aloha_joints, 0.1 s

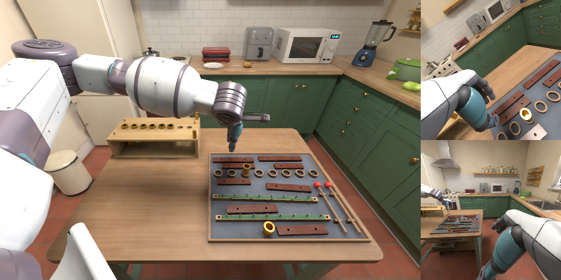R joints 13 58 64 111 116 -102 3, 401 -551 1151, -8 55 -83, 92 36 15, 119, tips 21 -13 152, 30 130 154, 6 130 155. L joints 135 66 -112 127 53 -83 97, 659 325 956, 0 0 -100, -85 -53 0, 36, tips 22 -30 153, 34 -87 155, 9 -87 155. Torso joints 406. Base. Head 40 38. Camera 212 56 1370, 60 51 -61, 65 -76 0
[2.353, 1.158, -1.950, 2.216, 0.919, -1.454, 1.695, 0.31, 0.022, -0.030, 0.153, 0.034, -0.087, 0.155, 0.009, -0.087, 0.155, 0.234, 1.012, 1.113, 1.939, 2.033, -1.773, 0.052, 1.00, 0.021, -0.013, 0.152, 0.030, 0.130, 0.154, 0.006, 0.130, 0.155, 0.406, 0.000, 0.000, 0.000, 0.705, 0.662]

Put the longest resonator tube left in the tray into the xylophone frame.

[2.303, 1.055, -1.949, 2.202, 0.898, -1.471, 1.795, 0.31, 0.022, -0.029, 0.153, 0.034, -0.087, 0.155, 0.009, -0.087, 0.155, 0.235, 1.011, 1.113, 1.940, 2.033, -1.772, 0.053, 1.00, 0.021, -0.013, 0.152, 0.030, 0.130, 0.154, 0.006, 0.130, 0.155, 0.407, 0.000, 0.000, 0.000, 0.705, 0.662]
